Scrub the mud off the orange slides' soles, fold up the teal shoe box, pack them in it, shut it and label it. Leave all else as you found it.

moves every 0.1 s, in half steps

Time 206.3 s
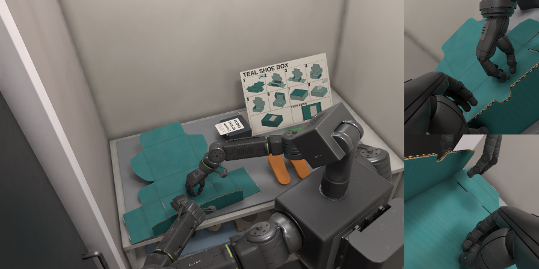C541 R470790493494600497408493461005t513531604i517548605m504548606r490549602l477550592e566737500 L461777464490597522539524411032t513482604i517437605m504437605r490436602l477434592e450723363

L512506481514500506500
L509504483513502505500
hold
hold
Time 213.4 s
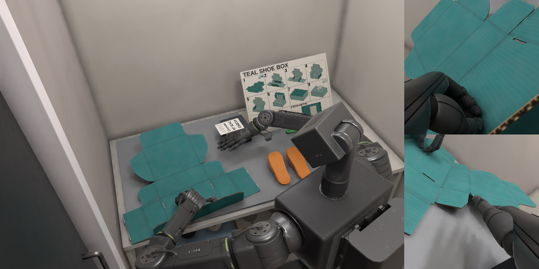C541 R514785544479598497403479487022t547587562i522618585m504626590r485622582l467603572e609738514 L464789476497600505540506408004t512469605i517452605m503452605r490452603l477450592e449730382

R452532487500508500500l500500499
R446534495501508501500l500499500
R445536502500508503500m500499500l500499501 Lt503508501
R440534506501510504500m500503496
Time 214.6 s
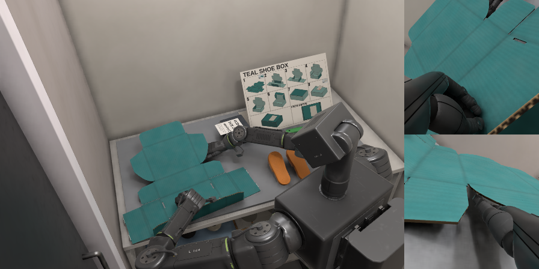C541 R485797543472596500404472501022t547587562i522618584m504626589r485622582l467603572e578743504 L463789476498600505540506408004t513468605i517452605m503452605r490452603l477450592e449730382

R455502487501506504500i500502497m500499500
R469500490i500503497m500502497 Lt502509502
Ri500503496m500503496
Ri500502497
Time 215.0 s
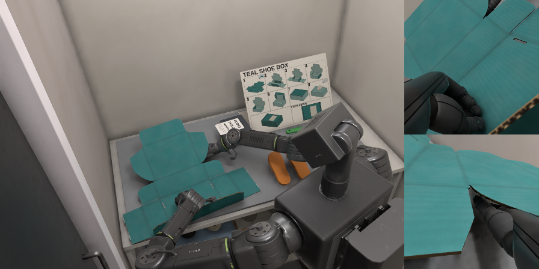C541 R478798542471596500404471504023t547587562i522621582m504625590r485622582l467603572e571743500 L463789476498600505540506408004t513468605i517452605m503452605r490452603l477450592e449730382

R499498499
Ri500499501m500503496
Lt501509501
hold
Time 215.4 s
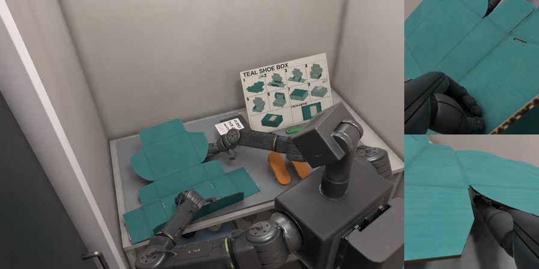C541 R478798542470596501405470504023t547587562i522621581m504626589r485622582l467603572e570742500 L463789476498600505540506408004t513469605i517452605m503452605r490452603l477450592e449730382

R499494499503500506500
R496488498509498513500 Lt501509502
R494480497513498520500e531518510 Lt501509502
R493476498517496528500
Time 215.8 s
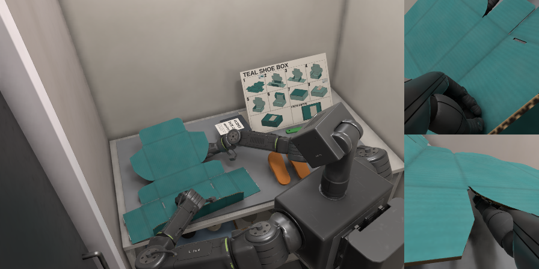C541 R477796542465594504406465502023t547587562i522620581m504626589r485622582l467603572e573744501 L463790476498600505540506408004t513469604i517452605m503452605r490452603l477450592e449730382

R492474497519496529500
R493472495516494529500
R493472493512492527500
R495474488510488526500 Lt501509503
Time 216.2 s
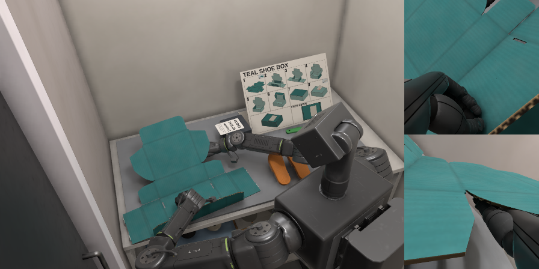C541 R475791542450586511413450495023t547587562i522620581m504626589r485622582l467603572e577749500 L463790476498600505540506408004t513469604i517452605m503452605r490452603l477450592e449730382

R498474483508484523500
R500474476505480520500
R503476470502476514500 Lt500510502
R503478468498474510500
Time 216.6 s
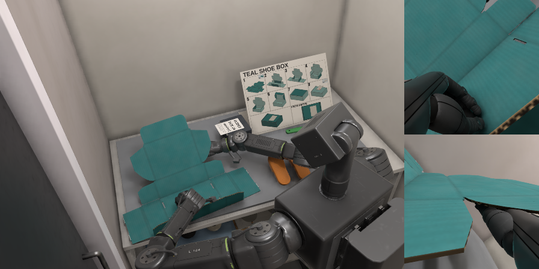C541 R474787538439579508421441484023t547587563i522620581m504626589r485622582l467603572e578751499 L463789476498600505540506408004t513469605i517452605m503452605r490452603l477450592e449730382

R503480468500474506500
R504480466498476504500
R507484463500478500500
R511486462500480497500
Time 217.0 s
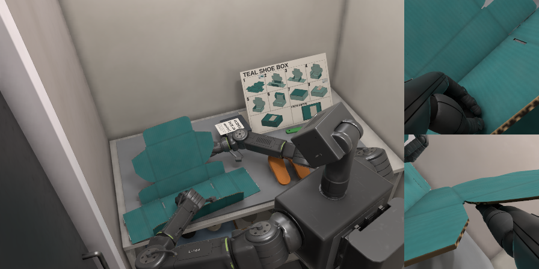C541 R475784533437578499425439474023t545588563i522620581m504626589r485622582l467603572e578751499 L463789476498600505540506408004t513469605i517452605m503452605r490452603l477450592e449730382

R513490461502482493500
R516494461503484492500t503499499e525498515
R516496461506488489500
R517500460506490486500t505498500 Lt500510501
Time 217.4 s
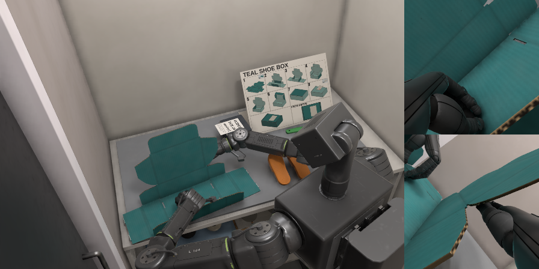C541 R477783526441580495425443466022t543588562i522620581m504626589r485622582l467603572e582751501 L463789476498600505540506408004t513469605i517452605m503452605r490452603l477450592e449731382

R517502465506492486500
R517502471506494486500
R512502481t505498500
Rt505498500
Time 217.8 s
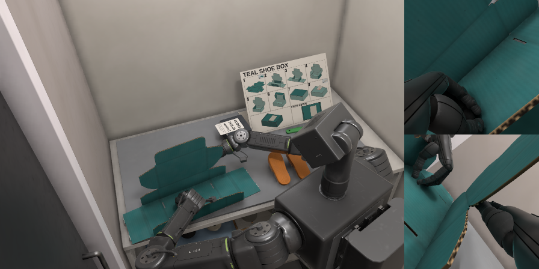C541 R479783521447585496422450462023t545588562i522620581m504626589r485622582l467603572e587750504 L463790476498600505540506408005t513469604i517452605m503452605r490452603l477450592e449731382

hold
Rt505498500 Lt500509503
Rt505498500
Rt506498500m500499500 Lt501508503
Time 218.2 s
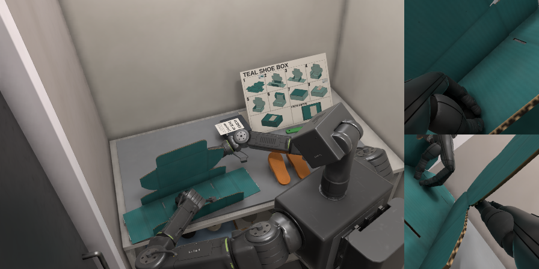C541 R480783521448585496422450462023t546587562i522620581m504626589r485622582l467603572e587750504 L463789476498600505540506408004t513469604i517452605m503452605r490452603l477450592e449731382

R502504496501496499500m500503496
R503512489504492496500
R504520483505486493500t504498500
R505526479506484492500m500503496
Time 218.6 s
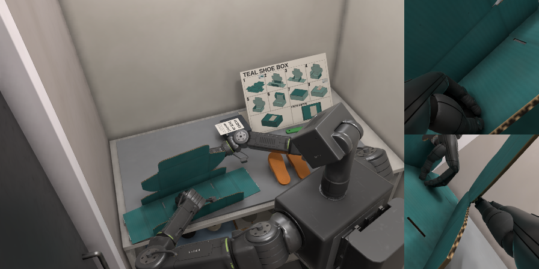C541 R480785520450586495423452458023t547587562i522620581m504626589r485622582l467603572e586750504 L463789476498600505540506408004t513469605i517452605m503452605r490452603l477450592e449731382

R504526480506486492500t503498501
R505524482505490493500t503499501m500499500
R506520486504494496500t505498501m500503497 Lt500509501
R506518489503496497500t504498501
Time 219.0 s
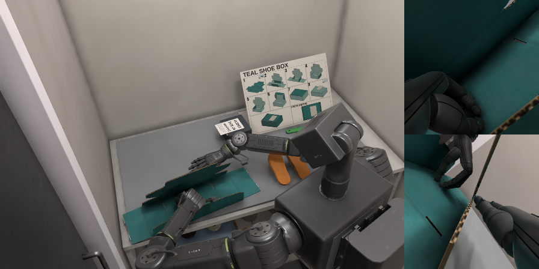C541 R481789517454588494424456452022t546588562i522620581m504625590r485622582l467603572e584750503 L463789476498600505540506408004t513469605i517452605m503452605r490452603l477450592e449731382

R506516489503498497500
R505516487m500500499
R505516487t504498501m500500499
R503514489503498500500m500500499
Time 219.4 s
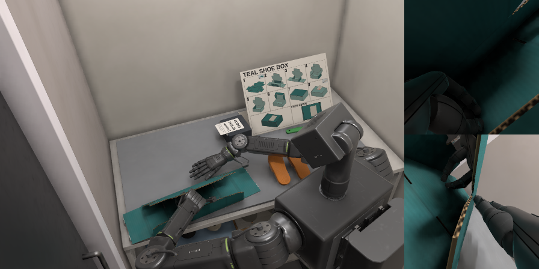C541 R482791515455589494424457451023t546588562i522620581m504626589r485622582l467603572e585752502 L463790476498600505540506408004t513469604i517452605m503452605r490452603l477450592e449731382

R503512492m500503496
Rm500503496 Lt501502501i500502500m500501500
Rt507496502 Lt501495499i500504499m500502499
Rt508495503 Lt501492498i500505498m500502499
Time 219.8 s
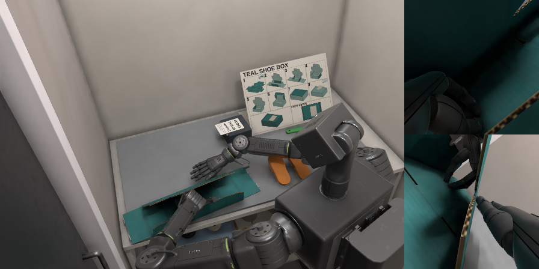C541 R482792514454589493424457451021t544589561i522620581m504626589r485622582l467603572e585752502 L464790476498600505540506408002t512468603i517454605m503453605r490452603l477450592e449731382

Lt501494498
Rt509494503 Lt501496499i500501500
Lt501498500i500499500
R499506496t510494503
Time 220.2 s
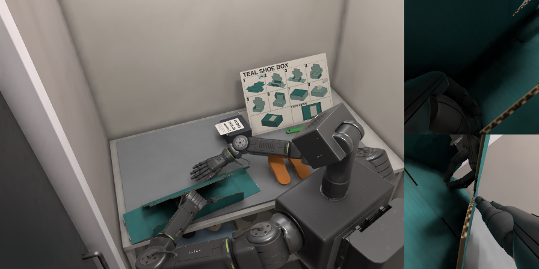C541 R482792514454589493424457451023t544588562i522620581m504626589r485622582l467603572e585752502 L464790475498600505540506408000t512466603i517456604m503454604r490452603l477450592e449731382

R500510494 Lt501499500m500499500
R502512493m500499500
R502512493t509494503m500503496 Lt501500500
R500512494t511493503 Lt501498499
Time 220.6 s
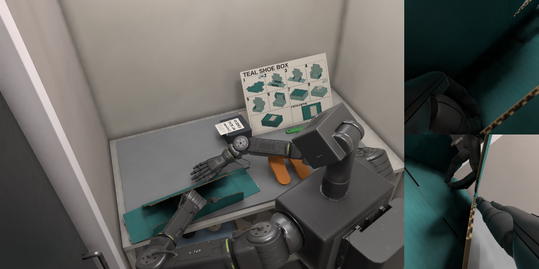C541 R483793514454589493424457451021t543589562i522620581m504625591r485622582l467603572e586753502 L464790475498600505540506408000t512466603i517455604m503454604r490452603l477450592e449731382

Rt511494503 Lt501496499i500501500m500501500
Rt513493503m500503496 Lt501494499i500502500
R499510496504500499500t514492503 Lt502492498i500503499m500502500
Rt513492503m500499500 Lt502493498
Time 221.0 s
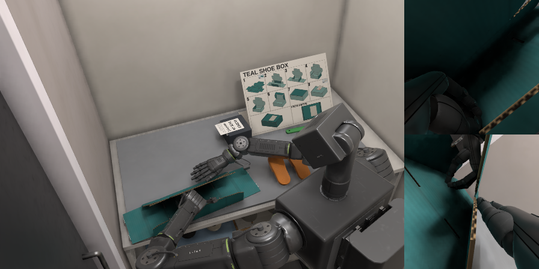C541 R483793513454589492424457451022t542589562i522620581m504626589r485622582l467603572e586753502 L464790475498600505540506408000t512465603i517456604m503455604r490452603l477450592e449731382

Rm500503497 Lt501496499i500501500m500499500
Rt513493503 Lt501499500i500499500
Rt514492503 Lt501501501
Rt516491503m500500499 Lt501502501i500498501m500499501
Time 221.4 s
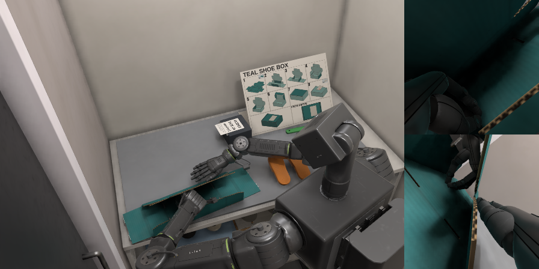C541 R483793513454589492424456452024t542588562i522620581m504628587r485622582l467603572e586753502 L464790475498600506540506408000t512465603i518455604m503454604r490452603l477450592e449731382

Rt512493504m500500499
Rt510494504m500500499
Rt509495504m500503496 Li500499500
Rt508496504m500503496 Lt501502501m500499500
Rt507496504 Lt501503501i500498500
Rt506496504
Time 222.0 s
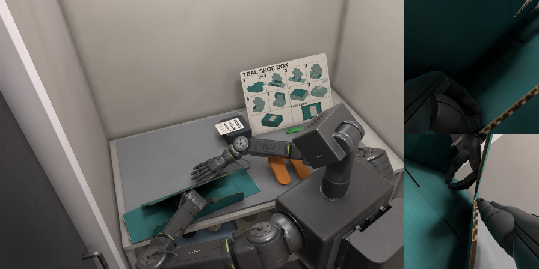C541 R483793513454589492424456452023t541588562i522620581m504626589r485622582l467603572e586753502 L464790476497600506540506408000t512465603i518454605m503454605r490452603l477450592e449731382

Lt501502501i500499500
Lt501499500i500501500
Rt506496504 Lt501497499i500503499m500501499
Lt501496499
R499508499t505497503 Lm500501500
Rt504497503 Lt501496499
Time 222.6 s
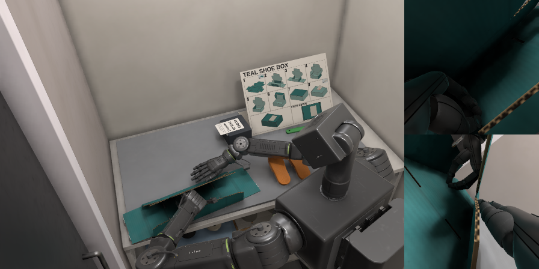C541 R483793513454589493424457451022t539588563i522620581m504626589r485622582l467603572e586753502 L464790475498600506540506408000t512464602i518455604m503454604r490452603l477450592e449731382

Rt504498503m500499500 Lt501496499i500502499
Rt503498503m500503496
Rt503498502 Lt501497499i500501500
Rt504498502
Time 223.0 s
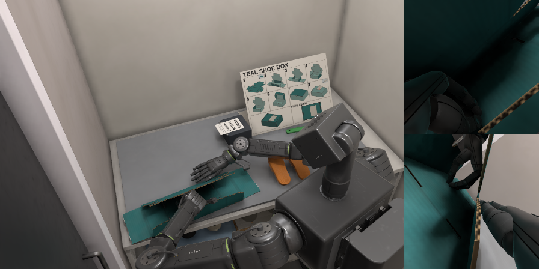C541 R483793513454589493424457451021t536589563i522620581m504626590r485622582l467603572e586753502 L464790475498600506540506408000t512465602i518455604m503454604r490452603l477450592e449731382

Rt505498501m500503496 Lt501498500
Rt506498501
Rm500499500 Lt501499500m500499500
Rt507498501m500503497 Lt501500500i499500500
Lt501501500i500499500
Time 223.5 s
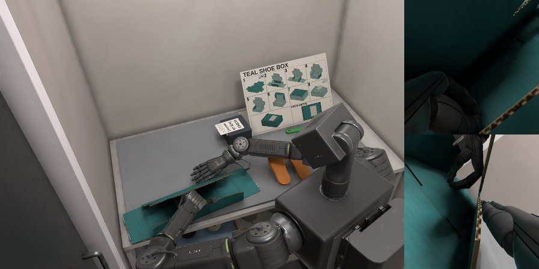C541 R482794513454589493424457451021t536589563i522620581m504625590r485622582l467603572e586753502 L464790476498600505540506408000t512464602i518456604m503454604r490452603l477450592e449731382

Rt507498501 Lt501501501
Rm500500499 Lt501499500i500500501
Rt507498501m500500499 Lt501496499i500502499
Rt508498501m500500499 Lm500501500
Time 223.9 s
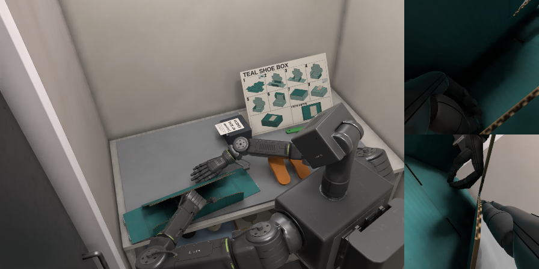C541 R482794513454589493424457451021t536590562i522620581m504626589r485622582l467603572e586753502 L464790476498600506540506408000t512465603i518456604m503454604r490452603l477450592e449731382

Rm500503496 Lt501497499i500501499
Rt508497501m500503496 Lt501498500
Rt507497501 Lt501498500
Rt508497501 Lt501497500
Rt511496501
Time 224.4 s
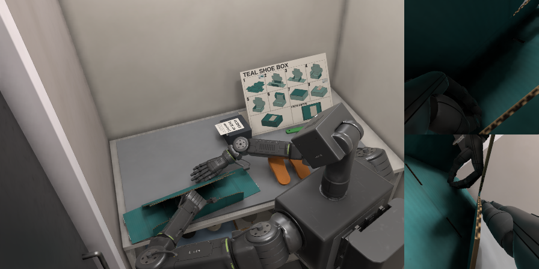C541 R482794513455589493424457451021t537590562i522620581m504626589r485622582l467603572e586753502 L464790476498600505540506408000t512463603i518455604m503455604r490452603l477450592e449731382

Rt512496501 Lt501499500m500499500
Rt511496501 Lt501501500i500501500
Rt512496501 Lt501502501i500500501
Rt511497501 Lt500502501m500499501
Rt511496501 Lt501501500
Rt510496501 Lt501501500i500499500
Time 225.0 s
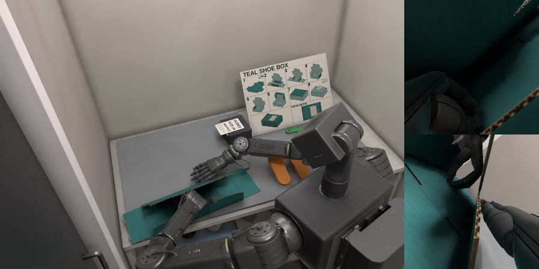C541 R482794513455589493424457451021t537590562i522620581m504626589r485622582l467603572e586753502 L464790476497600506540506408000t512465602i518456604m503454605r490452603l477450592e449731382

Rt511496501m500499500 Lt500502501i500498500
Rm500503496 Lt500502501
Rt511497501 Lt501500500i500499500
hold
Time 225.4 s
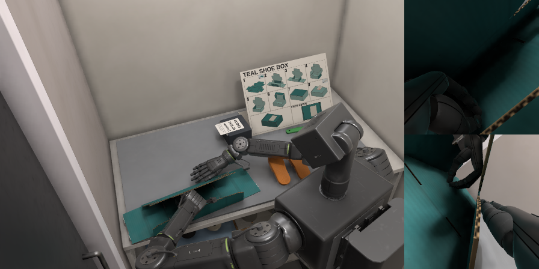C541 R482794513455589493424457451021t537590562i522620581m504626589r485622582l467603572e586753502 L464790476497600506540506408000t512465602i518455604m504454604r490452603l477450592e449731382

Rt511496501m500503496 Lt501499500i500501500
Rm500499500 L500508500t501497500i500502500m500501500
Rm500502497
Rt512495501m500503496 Lt501497499
Rt513495501 Lt501499500i500501500m500499500
Rt512496501 Lt501500500i499500500
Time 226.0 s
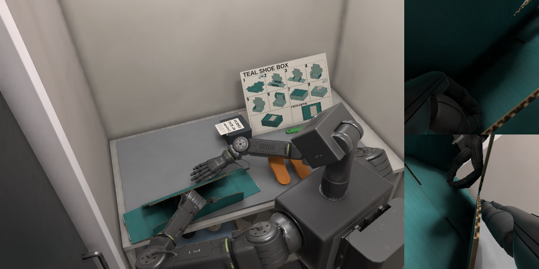C541 R482794513455589493424457452021t537589562i522620581m504626590r485622582l467603572e586753502 L464790476497600506540506408000t512464603i518456605m504454604r490452603l477450592e449731382

Rt513496501m500503496 Lt500502501i500499500
Rt512496501 Li500498500
Lt500503501m500499500
hold
Rt511496501 Lt501502501
Lt501499500i500501500m500501500
Rt510497501 Lt501497500i500502500
Lt501497499
Rt510497501 Lt501498499
Rt509497501 Lt501500500i500501500
Lt500502501i500499500m500499500
Rm500499500
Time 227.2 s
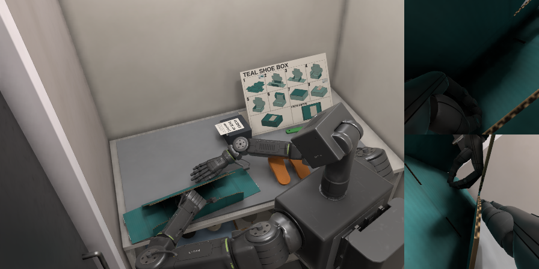C541 R482794513455589493424457451021t537589562i522620581m504626589r485622582l467603572e586753502 L464790476497600506540506408000t512464603i518456604m504454604r490452603l477450592e449731382

Rt508497501m500503496 Lt500503501i500498500
Rt508498501
Lt500502501
Rt507498501m500503496 Lt501499500i500501500m500501500
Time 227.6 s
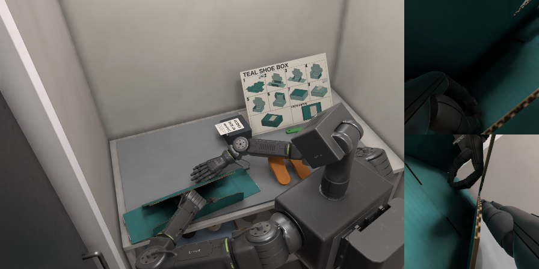C541 R482794513455589493424457451021t536590562i522620581m504626589r485622582l467603572e586753502 L464790476498600506540506408000t513464602i518455604m504454604r490452603l477450592e449731382

Lt501497499i500502499
Rt506498501m500499500
Rm500503497
Rt507498501 Lt501498500i499502500
hold
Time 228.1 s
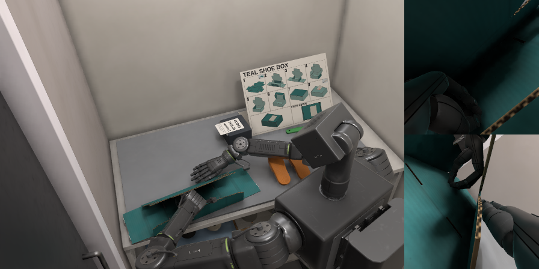C541 R482794513455589493424457451022t536590562i522620581m504628587r485622582l467603572e586753502 L464790476498600506540506408000t512463602i517455604m504454604r490452603l477450592e449731382

Rt506498502m500500499
Rt507498502m500500499
Rm500500499 Lt501501500i501500500
Rm500503496 Lt501502500i500499500m500499500
Rt506497501m500503496 Lt501503501
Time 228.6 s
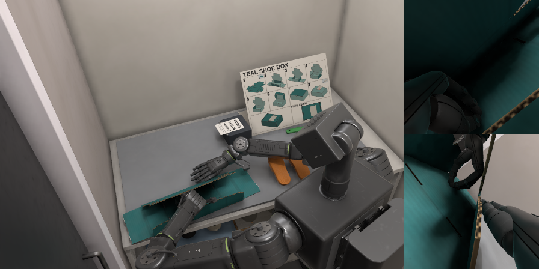C541 R482794513455589493424457451020t536590562i522620581m504626589r485622582l467603572e586753502 L464790476498600506540506408000t512464602i518455604m504454604r490452603l477450592e449731382

Lm500499501
Rt507497501 Lt501499500i500501500
Rt509497502 Lt501496499i500502500m500501500
hold
Rt507498502 Lt501497500
Rt508497502 Lt501499500i500501500
Rt507497502 Lt501501500i500499500m500499500
Lt501503501
Rm500499500 Li500498500
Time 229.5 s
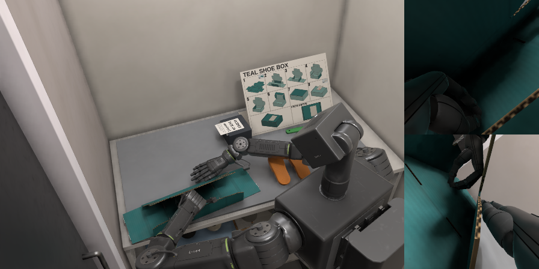C541 R482794513455589493424457451021t536590562i522620581m504626589r485622582l467603572e586753502 L464790476497600506540506408000t512463602i517455604m504454604r490452603l477450592e449731382

Rt509497501m500503496
Lt501501500i500500501
Lt501500500i500501500
Rt508498502m500503496 Lt501499500i500502500
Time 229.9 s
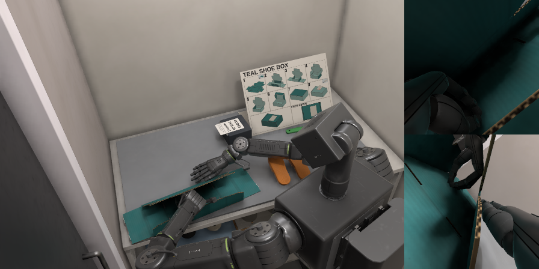C541 R482794513455589493424457451021t537590562i522620581m504626589r485622582l467603572e586753502 L464790476497600506540506408000t512464602i518455604m504454604r490452603l477450592e449731382

Rt508497502 Li500501500
Rt508497502m500499500
Rm500503497
Rt510496501 Lt501500500i500499500
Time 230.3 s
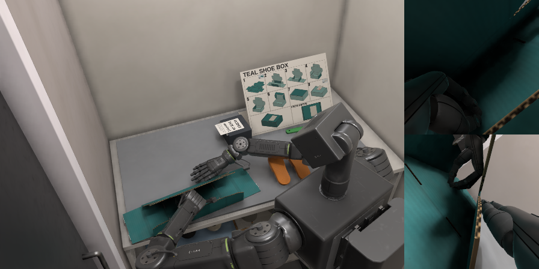C541 R482794513455589493424457451021t536590562i522620581m504626589r485622582l467603572e586753502 L464790476497600506540506408000t512464602i518456604m504454604r490452603l477450592e449731382

Lt501501501
Rm500500499 Lt501502501
Rt511496502m500500499
Rt510496502m500500499
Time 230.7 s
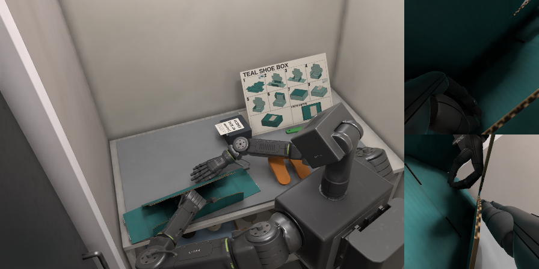C541 R482794513455589493424457451021t537590562i522620581m504626589r485622582l467603572e586753502 L464790476497600506540506408000t512463602i518455604m504454604r490452603l477450592e449731382

Rm500503496
Rt509497502m500503496
hold
hold
Rt508497501
Rt507498501
Rt508497501
Rt508498501
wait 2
Rm500499500
Rt508497502m500503496
Rt509496502
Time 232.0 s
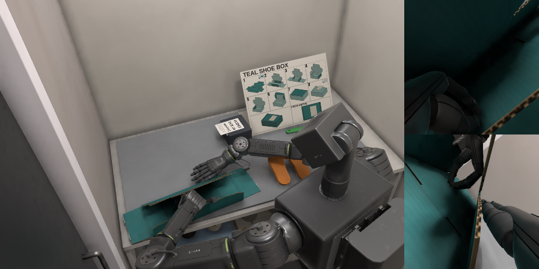C541 R482794513455589493424457451020t537590562i522620581m504625591r485622582l467603572e586753502 L464790476497600506540506408000t512463602i518455604m504454604r490452603l477450592e449731382

hold
Rt510496501m500503496
hold
Rt511496501m500499500
Rm500503497
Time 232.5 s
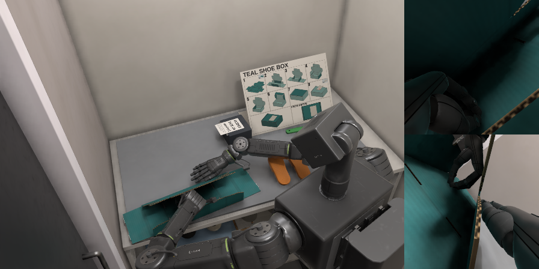C541 R482794513455589493424457451021t537589562i522620581m504626590r485622582l467603572e586753502 L464790476497600506540506408000t512463602i518455604m504454604r490452603l477450592e449731382

Rt510497502
hold
Rt509497502m500500499
Rt508497501m500500499
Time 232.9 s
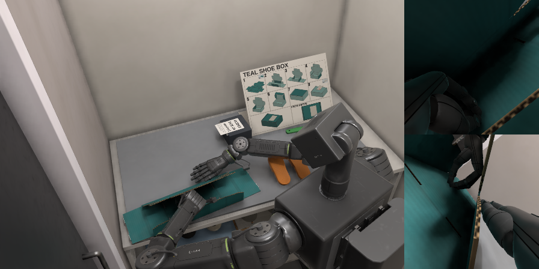C541 R482794513455589493424457451022t537590562i522620581m504628587r485622582l467603572e586753502 L464790476497600506540506408000t512463602i518455604m504454604r490452603l477450592e449731382

Rm500500499
Rm500503496
Rt509497501m500503496
hold
hold
hold
Rt508497502
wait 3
Rt507498501
Rm500499500
Rm500503496
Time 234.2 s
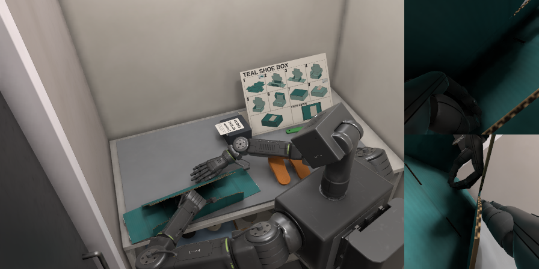C541 R482794513455589493424457451021t536590562i522620581m504625590r485622582l467603572e586753502 L464790476497600506540506408000t512463602i518455604m504454604r490452603l477450592e449731382

Rt507498502
hold
Rt506498502m500503496
hold
Rm500499500
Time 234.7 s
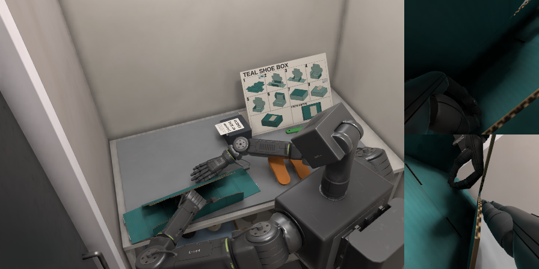C541 R482794513455589493424457451021t536590562i522620581m504626589r485622582l467603572e586753502 L464790476497600506540506408000t512463602i518455604m504454604r490452603l477450592e449731382

Rt507497501m500503497
hold
Rt509497501
Rt510497502m500500499
